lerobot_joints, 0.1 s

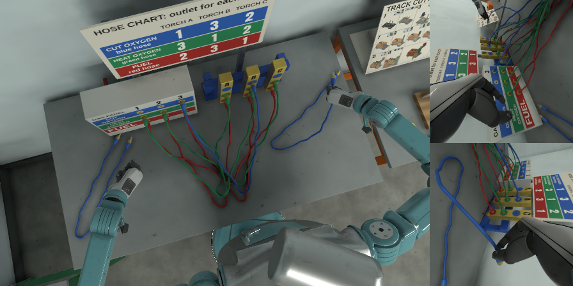R joints 52 76 -50 110 70 -36 -44, 545 -366 185, 62 -28 -73, 42 91 2, 0, tips 14 37 125, 17 53 126, 6 45 63. L joints 100 98 -88 126 85 -43 -45, 449 400 256, 57 30 -76, -47 88 0, 10, tips 15 -29 124, 16 -65 125, 6 -44 74. Torso joints 349. Base. Camera 269 159 1274, 18 -6 -98, -27 -96 0
{"right_j1.pos": 51.7, "right_j2.pos": 76.0, "right_j3.pos": -49.8, "right_j4.pos": 110.1, "right_j5.pos": 69.9, "right_j6.pos": -36.3, "right_j7.pos": -43.9, "right_grip.pos": 0, "right_thumb_x.pos": 14.1, "right_thumb_y.pos": 37.0, "right_thumb_z.pos": 125.2, "right_index_x.pos": 16.5, "right_index_y.pos": 52.7, "right_index_z.pos": 126.0, "right_middle_x.pos": 6.1, "right_middle_y.pos": 44.6, "right_middle_z.pos": 62.9, "left_j1.pos": 99.7, "left_j2.pos": 97.8, "left_j3.pos": -88.3, "left_j4.pos": 125.6, "left_j5.pos": 85.5, "left_j6.pos": -43.3, "left_j7.pos": -45.2, "left_grip.pos": 11, "left_thumb_x.pos": 15.3, "left_thumb_y.pos": -29.1, "left_thumb_z.pos": 124.1, "left_index_x.pos": 15.5, "left_index_y.pos": -65.0, "left_index_z.pos": 125.1, "left_middle_x.pos": 6.2, "left_middle_y.pos": -43.6, "left_middle_z.pos": 74.1, "t1.pos": 349.2, "forward.pos": 0.0, "left.pos": 0.0, "turn_left.pos": 0.0}

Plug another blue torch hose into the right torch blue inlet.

{"right_j1.pos": 55.2, "right_j2.pos": 72.9, "right_j3.pos": -48.8, "right_j4.pos": 114.5, "right_j5.pos": 72.5, "right_j6.pos": -42.5, "right_j7.pos": -45.4, "right_grip.pos": 0, "right_thumb_x.pos": 17.6, "right_thumb_y.pos": 60.5, "right_thumb_z.pos": 115.7, "right_index_x.pos": 21.1, "right_index_y.pos": 29.2, "right_index_z.pos": 115.5, "right_middle_x.pos": 6.1, "right_middle_y.pos": 45.6, "right_middle_z.pos": 61.9, "left_j1.pos": 99.7, "left_j2.pos": 97.7, "left_j3.pos": -88.3, "left_j4.pos": 125.6, "left_j5.pos": 85.5, "left_j6.pos": -43.3, "left_j7.pos": -45.2, "left_grip.pos": 11, "left_thumb_x.pos": 15.4, "left_thumb_y.pos": -28.7, "left_thumb_z.pos": 124.6, "left_index_x.pos": 15.4, "left_index_y.pos": -64.7, "left_index_z.pos": 125.0, "left_middle_x.pos": 6.1, "left_middle_y.pos": -43.6, "left_middle_z.pos": 74.1, "t1.pos": 349.2, "forward.pos": 0.0, "left.pos": 0.0, "turn_left.pos": 0.0}
